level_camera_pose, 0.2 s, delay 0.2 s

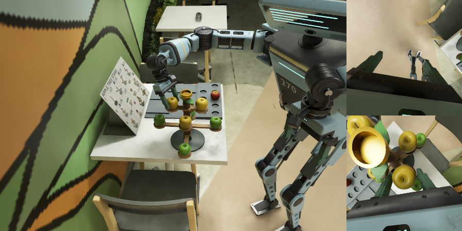R -48 779 1097, 28 94 -19, -60 1 -80, 65. L 331 572 568, 0 100 0, -39 0 92, 110. Base. Camera 1749, -3 61 79, 100 5 0
R488695524528594481440501420065 L583643392500600500461500592110 B500500500

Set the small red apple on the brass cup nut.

R487691525528594481440501420067
